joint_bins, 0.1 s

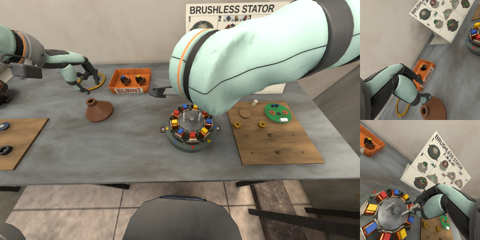R joints 130 48 -83 128 124 -119 165, 428 -39 973, 1 0 -100, 95 -30 1, 5, tips 13 32 105, 20 50 106, 6 49 105. L joints 120 106 -85 132 112 -74 61, 466 273 1002, 0 0 -100, -96 26 0, 16, tips 13 -19 104, 13 -59 105, 6 -36 62. Torso joints 138. Base. Head 3 41. Camera 215 6 1231, 54 4 -84, 6 -100 -2

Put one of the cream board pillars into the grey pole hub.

131 125 124 128 128 126 132 0 128 128 128 128 128 128 128 128 128 128 128 128 128 128 128 128 51 128 128 128 128 128 128 128 128 128 128 128 128 128 128 128
